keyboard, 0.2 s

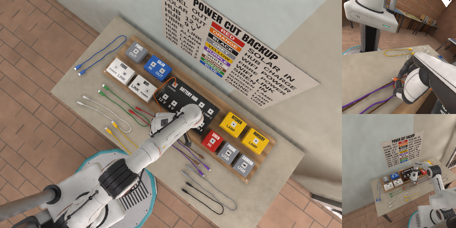R -46 1250 78, 0 99 -17, -100 0 1, 0, tips 24 52 155, 26 78 157, 9 64 89, -14 61 79, -31 59 72. Base. Camera 1277, 0 99 15, 100 0 0

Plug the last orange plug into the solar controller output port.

> d1 r10
